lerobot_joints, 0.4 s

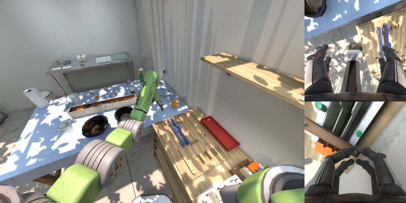R joints 92 50 6 41 140 119 82, 59 -795 155, 1 0 -100, 82 -57 0, 1, tips 18 -8 146, 18 9 146, -18 8 146, -18 -11 146. L joints -23 66 -12 62 112 157 -135, 635 -38 293, 0 0 -100, 0 -100 0, 126, tips 18 74 147, 18 -74 147, -18 -74 147, -18 74 147. Torso joints 847. Base. Camera 116 -9 849, 73 -4 -68, -6 -100 0
{"right_j1.pos": 92.4, "right_j2.pos": 49.9, "right_j3.pos": 5.7, "right_j4.pos": 40.9, "right_j5.pos": 140.2, "right_j6.pos": 118.9, "right_j7.pos": 82.3, "right_grip.pos": 1, "right_thumb_x.pos": 18.5, "right_thumb_y.pos": -8.0, "right_thumb_z.pos": 145.7, "right_index_x.pos": 18.4, "right_index_y.pos": 9.2, "right_index_z.pos": 146.2, "right_middle_x.pos": -18.4, "right_middle_y.pos": 8.3, "right_middle_z.pos": 145.6, "right_ring_x.pos": -18.4, "right_ring_y.pos": -10.7, "right_ring_z.pos": 145.6, "left_j1.pos": -22.8, "left_j2.pos": 65.6, "left_j3.pos": -11.7, "left_j4.pos": 62.3, "left_j5.pos": 112.2, "left_j6.pos": 157.0, "left_j7.pos": -135.1, "left_grip.pos": 100, "left_thumb_x.pos": 18.4, "left_thumb_y.pos": 74.0, "left_thumb_z.pos": 146.6, "left_index_x.pos": 18.4, "left_index_y.pos": -74.1, "left_index_z.pos": 146.5, "left_middle_x.pos": -18.4, "left_middle_y.pos": -74.1, "left_middle_z.pos": 146.5, "left_ring_x.pos": -18.4, "left_ring_y.pos": 74.1, "left_ring_z.pos": 146.5, "t1.pos": 847.5, "forward.pos": 0.0, "left.pos": 0.0, "turn_left.pos": 0.0}

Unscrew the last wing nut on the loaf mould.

{"right_j1.pos": 92.3, "right_j2.pos": 49.1, "right_j3.pos": 9.4, "right_j4.pos": 36.8, "right_j5.pos": 140.5, "right_j6.pos": 117.7, "right_j7.pos": 34.9, "right_grip.pos": 3, "right_thumb_x.pos": 18.6, "right_thumb_y.pos": -10.2, "right_thumb_z.pos": 146.3, "right_index_x.pos": 18.4, "right_index_y.pos": 9.3, "right_index_z.pos": 146.5, "right_middle_x.pos": -18.4, "right_middle_y.pos": 9.5, "right_middle_z.pos": 146.5, "right_ring_x.pos": -18.4, "right_ring_y.pos": -10.2, "right_ring_z.pos": 146.3, "left_j1.pos": -22.8, "left_j2.pos": 65.6, "left_j3.pos": -11.7, "left_j4.pos": 62.3, "left_j5.pos": 112.1, "left_j6.pos": 157.1, "left_j7.pos": -135.1, "left_grip.pos": 100, "left_thumb_x.pos": 18.4, "left_thumb_y.pos": 74.0, "left_thumb_z.pos": 146.6, "left_index_x.pos": 18.4, "left_index_y.pos": -74.1, "left_index_z.pos": 146.5, "left_middle_x.pos": -18.4, "left_middle_y.pos": -74.1, "left_middle_z.pos": 146.5, "left_ring_x.pos": -18.4, "left_ring_y.pos": 74.1, "left_ring_z.pos": 146.5, "t1.pos": 847.5, "forward.pos": 0.0, "left.pos": 0.0, "turn_left.pos": 0.0}
